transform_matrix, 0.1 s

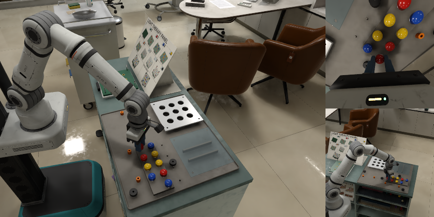R 508 -314 47, 0 0 -100, -59 -81 0, 25. Base. Camera 452 -918 781, 18 73 -66, 97 -22 1
matrix: 0.811 -0.585 -0.001 0.508 -0.585 -0.811 0.000 -0.314 -0.001 0.001 -1.000 0.047; gripper: 0.025
base: 0.000 0.000 0.000

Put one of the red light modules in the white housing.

matrix: 0.811 -0.585 0.000 0.508 -0.585 -0.811 -0.002 -0.303 0.001 0.001 -1.000 0.091; gripper: 0.000
